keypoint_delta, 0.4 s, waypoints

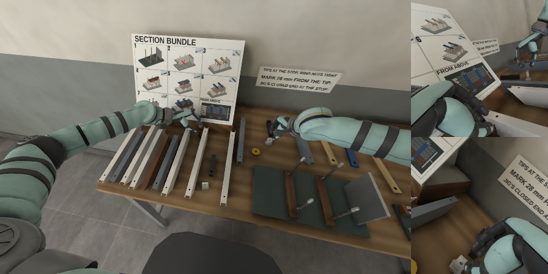R 249 484 391, -14 99 5, 8 -3 100, 16, tips 12 25 105, 18 54 105, 4 53 105. L -41 490 435, 59 77 -22, -66 30 -69, 10, tips 12 -28 104, 18 -50 105, 4 -51 105. Base. Head 12 46. Camera 547, -2 78 62, 100 2 0

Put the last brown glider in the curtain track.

R497508502500500495501500504t500500500i500500500m500500500 L501508503501498499501498499t500500500i501500500m500500500 B500500500 E501500
